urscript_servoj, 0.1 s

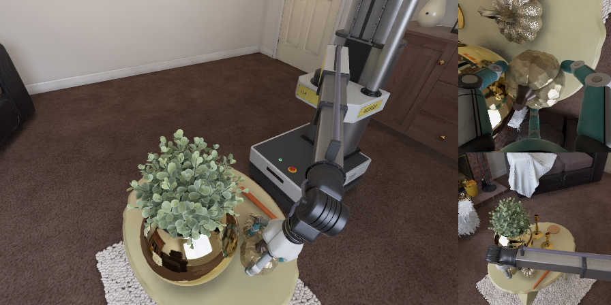R joints -36 217 249 -22 -92 -44, 827 454 593, 18 -32 -93, 20 94 -29, 98, tips 0 -58 147, 49 27 146, -50 27 146. Torso joints 342. Camera 1105 666 1198, -46 -62 -64, -83 56 5
servoj([-0.6294, 0.217, 0.249, -0.3758, -1.6128, -0.7758])
rq_move(79)
set_thumb([0.000, -0.058, 0.147])
set_index([0.049, 0.027, 0.146])
set_middle([-0.050, 0.027, 0.146])
set_torso([0.342])

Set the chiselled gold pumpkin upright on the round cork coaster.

servoj([-0.6309, 0.218, 0.249, -0.3819, -1.6143, -0.7746])
rq_move(106)
set_thumb([0.000, -0.050, 0.147])
set_index([0.034, 0.022, 0.145])
set_middle([-0.035, 0.018, 0.145])
set_torso([0.370])
